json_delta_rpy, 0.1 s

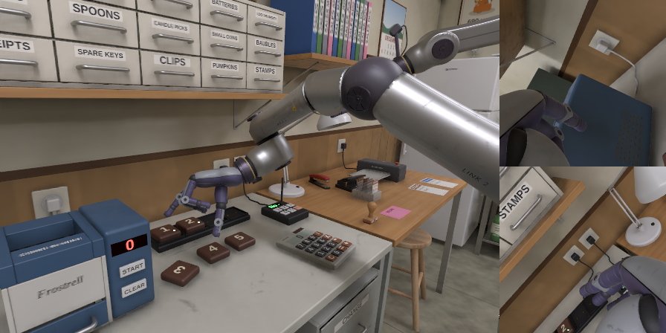R 546 50 448, 38 86 -35, 75 -51 -42, 106, tips 16 -12 136, 28 115 137, 6 116 138, -18 116 134. L 644 443 164, -9 56 -83, -71 -62 -34, 67, tips 17 9 136, 28 -112 138, 5 -36 99, -11 -31 88. Camera 98 752 442, 73 -64 -24, -66 -75 2

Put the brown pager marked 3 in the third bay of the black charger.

{"left": {"position": {"x": 8.3, "y": -2.6, "z": -14.6}, "rotation": {"roll": 1.0, "pitch": 3.5, "yaw": -0.2}, "grip": 0.63}}
